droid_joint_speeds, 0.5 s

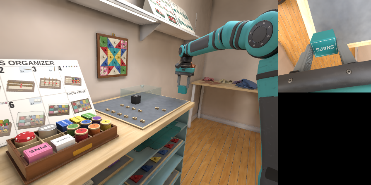R joints 66 11 85 0 83 44, 351 -653 972, 0 0 -100, 94 -34 0, 49. Camera 365 355 1136, 27 -94 -22, -96 -28 4

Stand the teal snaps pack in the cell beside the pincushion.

[-0.25, -0.19, 0.23, 0.00, -0.03, -0.12, 0.60]
